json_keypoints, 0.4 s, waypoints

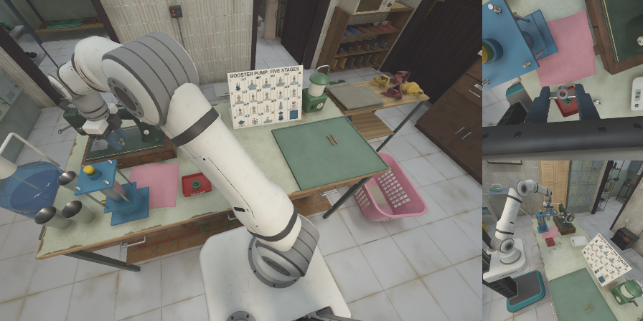R 531 398 310, 0 0 -100, 94 -34 0, 35. Base. Camera -7 128 801, 56 -17 -81, -30 -96 0
{"arm": {"points": [530.8, 398.6, 430.2, 505.2, 407.8, 310.2, 556.6, 389.0, 310.2]}, "base": [0.0, 0.0, 0.000]}

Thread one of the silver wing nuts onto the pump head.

{"arm": {"points": [507.3, 487.1, 447.4, 497.8, 489.9, 327.4, 517.2, 485.3, 327.5]}, "base": [0.1, 0.0, 0.000]}
